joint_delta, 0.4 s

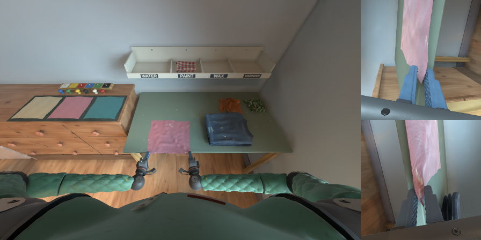R joints 22 39 -93 112 -57 -76 11, 479 -71 766, 95 11 -28, 27 9 96, 13. L joints 24 55 -96 114 -60 -70 23, 479 239 766, 95 -10 -28, -27 10 -96, 13. Torso joints 869. Base. Head 0 52. Camera 133 2 1621, 61 0 -79, 0 -100 0

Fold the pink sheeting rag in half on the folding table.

R502500502503505500494487 L502502502504505502497487 B500500500
